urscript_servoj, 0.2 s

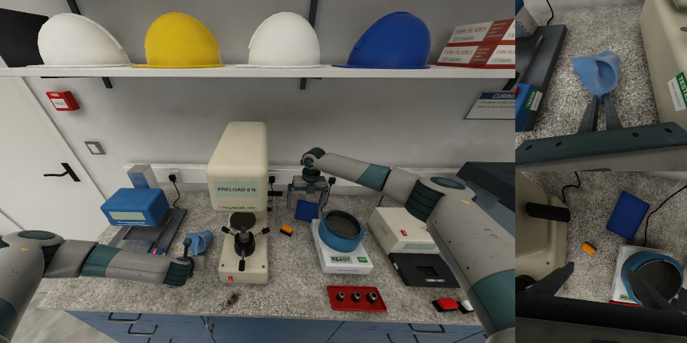R joints 81 29 -88 77 82 -86 48, 708 -192 1077, 0 0 -100, 0 -100 0, 128. L joints 63 48 -115 115 8 -68 111, 563 294 886, 60 11 -79, 18 -98 -1, 15. Torso joints 915. Camera 146 3 1658, 82 2 -56, 3 -100 0
servoj([1.4072, 0.5114, -1.5335, 1.3499, 1.4383, -1.4973, 0.8407]) # right
rq_move(0) # right
servoj([1.1015, 0.8395, -2.0149, 1.9999, 0.1407, -1.1942, 1.9341]) # left
rq_move(226) # left
set_torso([0.915])

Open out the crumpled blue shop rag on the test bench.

servoj([1.0967, 0.8393, -2.0130, 2.0017, 0.1291, -1.1991, 1.9390]) # left
rq_move(241) # left
